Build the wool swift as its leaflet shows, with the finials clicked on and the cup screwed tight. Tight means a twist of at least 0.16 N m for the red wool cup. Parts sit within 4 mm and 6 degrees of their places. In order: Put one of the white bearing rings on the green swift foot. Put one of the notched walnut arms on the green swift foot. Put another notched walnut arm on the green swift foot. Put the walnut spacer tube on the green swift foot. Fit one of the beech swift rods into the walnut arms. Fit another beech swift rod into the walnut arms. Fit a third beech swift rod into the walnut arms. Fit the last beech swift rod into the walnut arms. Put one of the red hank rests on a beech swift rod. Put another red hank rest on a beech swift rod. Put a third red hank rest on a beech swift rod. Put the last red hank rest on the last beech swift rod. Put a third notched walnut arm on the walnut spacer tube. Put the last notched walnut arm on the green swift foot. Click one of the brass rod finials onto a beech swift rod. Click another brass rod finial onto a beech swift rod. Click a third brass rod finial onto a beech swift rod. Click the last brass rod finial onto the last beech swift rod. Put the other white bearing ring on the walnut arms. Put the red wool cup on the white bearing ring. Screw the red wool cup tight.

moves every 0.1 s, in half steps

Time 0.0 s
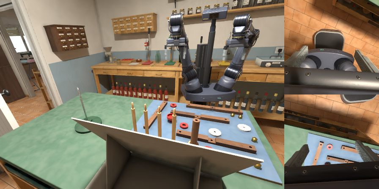C525 R555542477500600500600500494110e584516542 L653550473500600500400500506110e709516523

R502498502 L502498502
R502494502 L502496502
R502486502e500488500 L502488502e500488500
R502476502e500476502 L502476502e500476500
R502466504e500464502 L502466502e502464500
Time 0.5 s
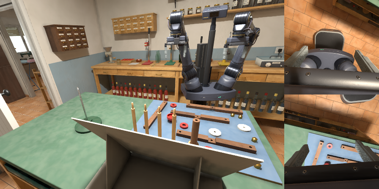C525 R555539477500600500600500494110e584514541 L653547473500600500400500506110e709513522

R502458504e500460500 L502458502e500460500
R502448502e502458494 L502448502e498458498
R502446502e505458492 L502446504e496460498
R502450502e506458496 L502450502e498458498
R502454502e500458500 L502456502e500458500
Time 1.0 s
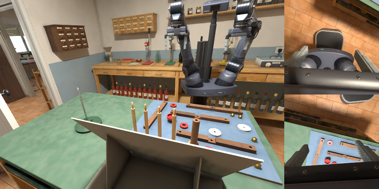C525 R555525477500600500600500494110e585502541 L653533473500600500400500506110e708502522

R502456502e498458500 L502458502e500458500
R502458502e498458500 L502458504e500458500
R502456502e500458500 L502458504e500458500
R502456504e500458500 L502456502e500458500
R502454502e500458500 L502456502e500458500
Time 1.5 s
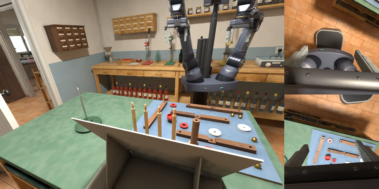C525 R555513477500600500600500494110e585490541 L653521473500600500400500506110e708490522

R502454502e502458498 L502454502e498458500
R502456502e500458500 L502456502e500458500
R502456502e500458500 L502456502e500458500
R502456504e500458500 L502458504e500458500
R502456502e500458500 L502456504e500458500
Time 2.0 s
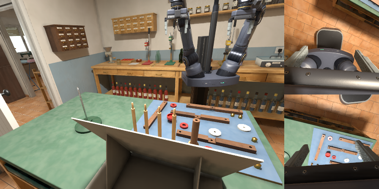C525 R555502477500600500600500494110e585478541 L653510473500600500400500506110e708478522

R502454502e500458500 L502456502e500458500
R502458502e498458500 L502458502e500456500
R502466504e496458506 L502468502e504458502
R502476504e498468506 L502476502e504468502
hold
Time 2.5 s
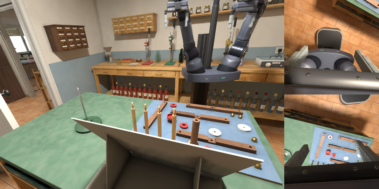C525 R555493477500600500600500494110e584467542 L653501473500600500400500506110e709467523

hold
R502496502
hold
hold
hold
B501496505
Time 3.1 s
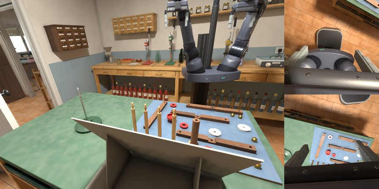C525 R555493477500600500600500494110e584467541 L653501473500600500400500506110e709467523

B504489515
B507480527
B511471538
B514462549
B517456557
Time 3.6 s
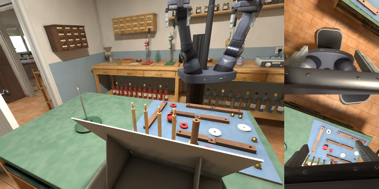C525 R554493464500600500600500503110e575467529 L652501470500600500400500497110e701467524

B520450566
B521446571
B522445574
B523444575
B524442577
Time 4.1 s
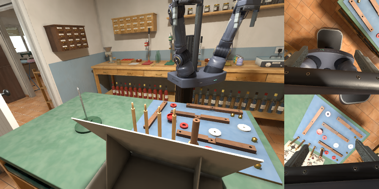C525 R557493424500600500595500532110e560467495 L649501458500600500405500468110e682467524

B523444574
B520449568
B518454561
B516458556
B513465546
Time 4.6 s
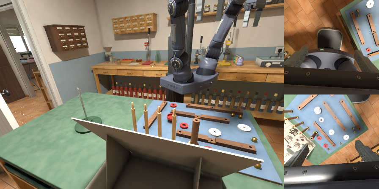C525 R569493392500600500584500555110e554467461 L650501447500600500416500445110e665466520

B509474534
B506483523
B503492510
hold
hold
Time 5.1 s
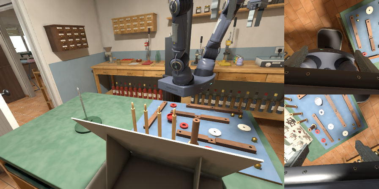C525 R574493383500600500579500561110e553467451 L650501444500600500421500439110e660466518

hold
hold
R506514502500500500460
R514534503500498500460
R524554502502492502460
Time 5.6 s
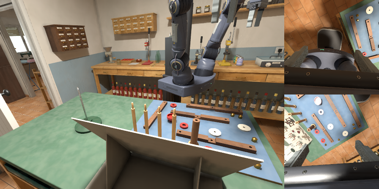C525 R575497383500600501579500561110e552467452 L650501444500600500420500439110e660467518

R532570502506484506500
R538586501511472511500
R540596501513460515467
R540596503513454517500
R538594503513454517500
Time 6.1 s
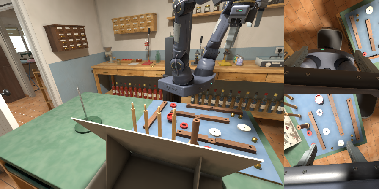C525 R585521382487599509558500581069e558468448 L650501444500600500420500439110e660467518

R540594503511452519500
R544592499509452521500
R544588497505454522500
R542586497504454522500
R540588499504454522500
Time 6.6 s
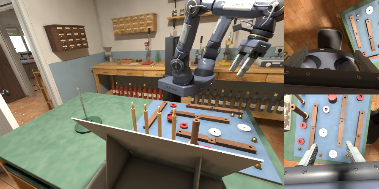C525 R597546381464593507517500599066e573472439 L650501444500600500421500439110e660467518

R542594499502452524500
R540590495498452522500
R539586491496454522500
R539588491494452522500
R541588489491452521500e580540495
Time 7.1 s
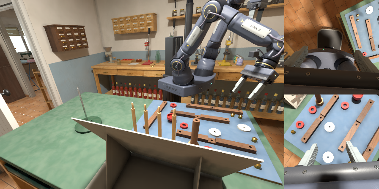C525 R608572379445582484472499596066e592481434 L650501444500600500420500439110e660467518

R541588489491454521500
R537588491489458519500
R532588492491466513500
R522578493492478507500
R510558493496488502500
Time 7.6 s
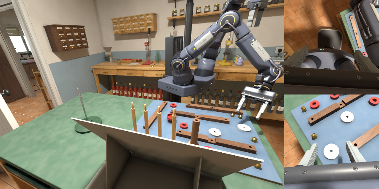C525 R617596376443571459441499581066e611494433 L650501444500600500420500439110e660467518

R502540498498494502500
R500516500
R500502502
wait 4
R498498502
hold
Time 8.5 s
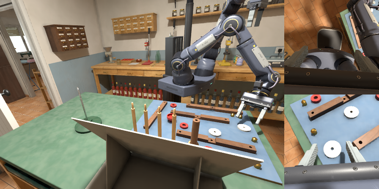C525 R618601375443570457439499579066e614498432 L650501444500600500420500439110e660467518

hold
R494516498
R490534497
R490540495
R490536495500500498500
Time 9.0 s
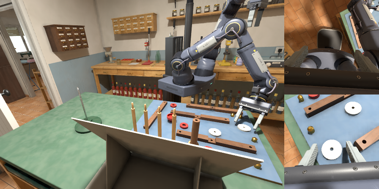C525 R616609374443570457439499579066e616502430 L650501444500600500420500439110e660467518

R494518498
hold
R500500502
R500500502500500500460
R498498502500500500460
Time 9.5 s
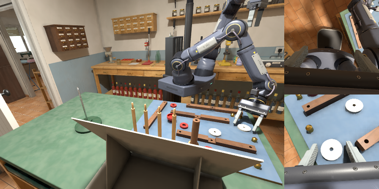C525 R615610374444571457439500579066e617503429 L650501444500600500420500439110e660467518

R498498502500500500460
R500498502500500500460
R500500502500500500460
R500500502500500500490
R498500502500500500490
R498500502500500500490
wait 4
R498482500
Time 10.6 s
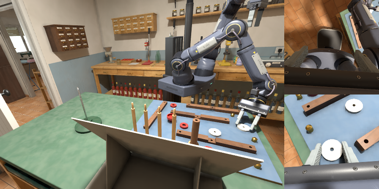C525 R615610374444571457439499579047e617503429 L650501444500600500420500439110e660467518

R494464502
R476444506
R457436509498502500500
R437436510500506500500
R419444512500510500500
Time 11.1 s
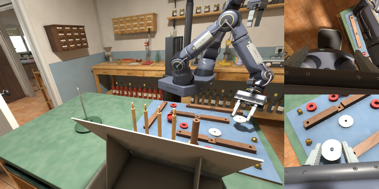C525 R607596375443571458440500580047e607491433 L650501444500600500420500439110e660467518

R409452512500512500500
R405454515500514502500
R403458519500516502500
R397462521500518500500
R397466519500518500500
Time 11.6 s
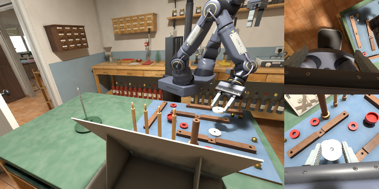C525 R580585380438571466452500588047e590478436 L650501444500600500420500439110e660467518

R401470517500516502500
R401470519500516502500
R399470519500518500500
R401474517500516500500
R401476517500516502500
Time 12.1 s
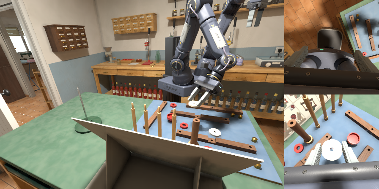C525 R553577384434571476466500594047e572472440 L650501444500600500420500439110e660467518

R397474517498516502500
R395472517500516500500
R395472517500518500500
R401476517500518502500
R399476517500516502500
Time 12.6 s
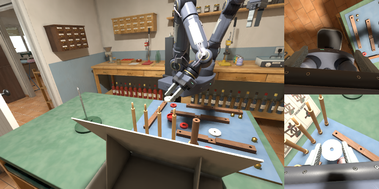C525 R524571388431571488482499598047e557469446 L650501444500600500420500439110e660467518

R399476517498516500500
R401476517498516500500
R399474515500516502500
R401476517500516502500
R401478521500516500500
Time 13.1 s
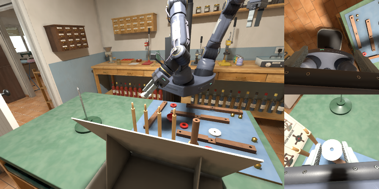C525 R496565392429571498497499600047e549469449 L650501444500600500420500439110e660467518

R401476519498516500500
R399474515498516500500
R403476515500516500500
R405476517500516502500
R401474519500516502500
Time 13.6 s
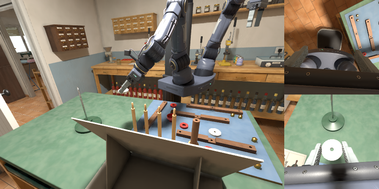C525 R469559396430571509513499599047e548471443 L650501444500600500420500439110e660467518

R399474519500516500500
R399478519498516500500
R397480519498514502500
R401480515500510502500
R403478513500508500500
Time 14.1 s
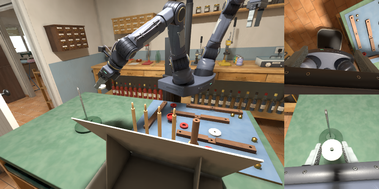C525 R444554400432571518525499597047e540480431 L650501444500600500420500439110e660467518

R407482514498506500500
R419488516
R441496512
R464502508
R484502505
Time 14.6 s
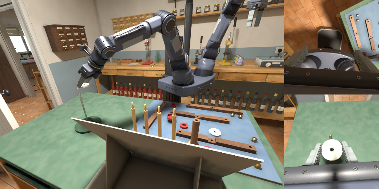C525 R422551403432571520529500596047e529489427 L650501444500600500420500439110e660467518

R496500504500500500500
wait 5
R502498504
hold
R502496502
hold
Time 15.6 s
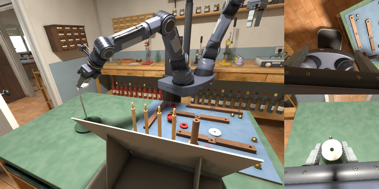C525 R422552403432571521529500596047e528489427 L650501444500600500420500439110e660467518

hold
R498498504
R492498507
R490498507
R488498507
R488498507
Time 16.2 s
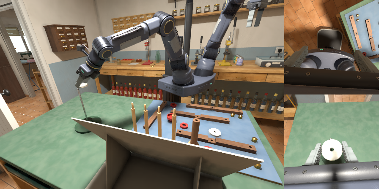C525 R420551404432571521529500596047e527490427 L650501444500600500420500439110e660467518

R490498505
R490498505
R490498505
R490498505
R490498507
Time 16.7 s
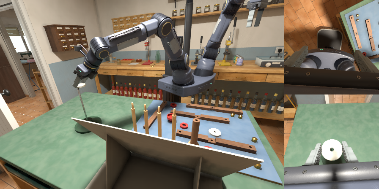C525 R417551404432571521529500596047e525492427 L650501444500600500420500439110e660467518

R490498507
R490498505
R490498505
R490498507
R490498507
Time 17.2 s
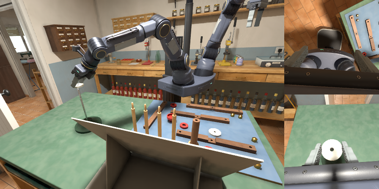C525 R414552405433571521529500596047e523493427 L650501444500600500420500439110e660467518

R492500505
R494504504
R496506504
R498508504
R500510504
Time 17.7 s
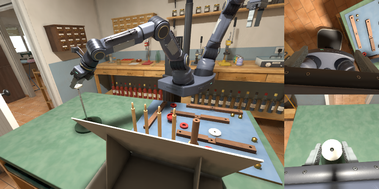C525 R412553406432571521529500596047e521494427 L650501444500600500420500439110e660467518

R502510504
R502510502
R500510502
R500510502
hold
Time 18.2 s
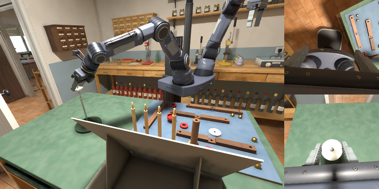C525 R412556406432571521529500596047e521495426 L650501444500600500420500439110e660467518

R502502504
hold
hold
hold
R502512502
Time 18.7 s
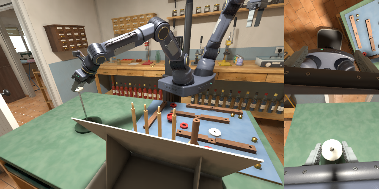C525 R413557406432571521529500596047e521495426 L650501444500600500420500439110e660467518

R502528504
R502546504
R500558502
R500568502
R500576502500500502500
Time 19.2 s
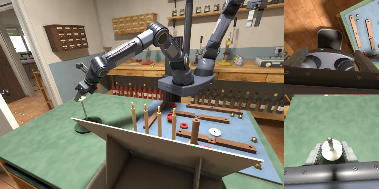C525 R412573406432571521529500596047e520501422 L650501444500600500420500439110e660467518

R500580502
R500582502
R500580502
R500576502e490552477
R500564504e493546480
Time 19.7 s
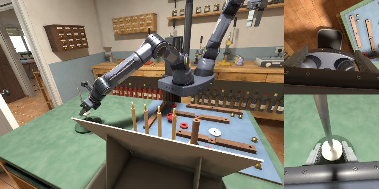C525 R412593406432570521529500596047e517513416 L650501444500600500420500439110e660467518

R500554504e493540486
R498540504e491530493
R498526504500500500516e494522494
R500512504
hold
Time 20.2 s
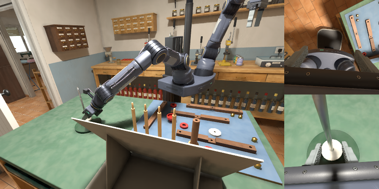C525 R412603406432570521529500596047e516520413 L650501444500600500421500439110e660466518

R500500502
hold
R500498502
hold
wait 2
R512486499
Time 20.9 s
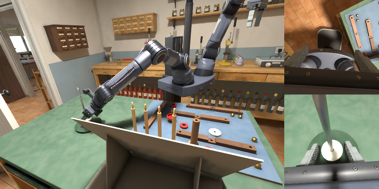C525 R412604406432570521529499596063e516521413 L650501444500600500420500439110e660466518

R528472496
R550458493498504498500
R568454495498510496500
R584456502497520492500
R599464509495532488480
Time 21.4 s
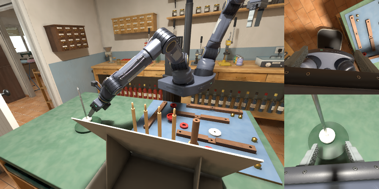C525 R430593404438574526539500592063e526508412 L650501444500600500420501439110e660466518

R603472511493544484500
R601480509491552481500
R599488505487556481500
R594492502485556483500
R596494497483556483500e516486505
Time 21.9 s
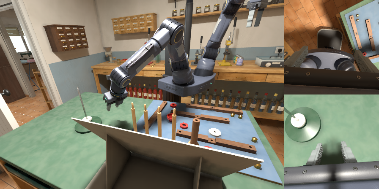C525 R456589405466585540577501563043e535499414 L650501444500600500420500439110e660466518

R596496493481556485500
R596498489481556487500
R593496486479556489500
R593496484479556491500
R593496482478556494500
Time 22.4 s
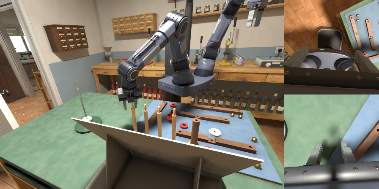C525 R482588400494594532599501516043e540492418 L650501444500600500420501439110e660467518

R593496478476556496500
R589496478478554500500
R584498474478554502500
R582500470478554504500
R580500468478556505500e540470523
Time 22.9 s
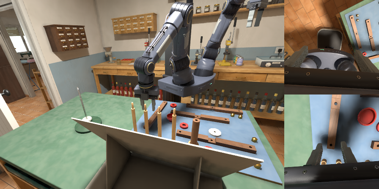C525 R505588392504599511594500465043e548482426 L650501444500600500420501439110e660467518

R580500466478556507500
R580500464481554511500
R576498467483554513500
R576498467483556515500
R574498465485556515500
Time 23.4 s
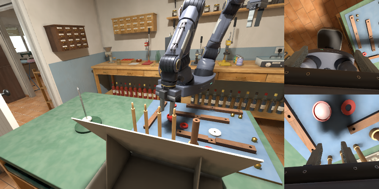C525 R527589382493600494563500422043e563476431 L650501444500600500421501439110e660466518

R574500463487554517500
R574502463489554519500
R570502463491554519500e635554485
R570502461493556521500e637572485
R571502461495556520500e625584487
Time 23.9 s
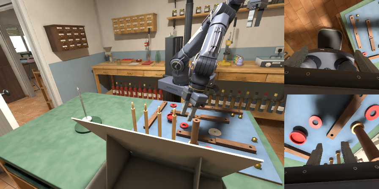C525 R546589371471596496516501401043e596487428 L650501444500600500420501439110e660467518

R574504463495556520500
R570504465499554520500
R573506461501554520500
R575514459503548518500
R577522459503538516500
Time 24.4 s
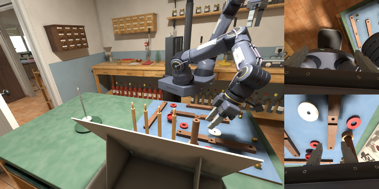C525 R567592359456588515468500405043e617513422 L650501444500600500421500439110e660467518

R571530461503526510500
R554534468502514504500
R531536482
R512532495500502500500
R502516500
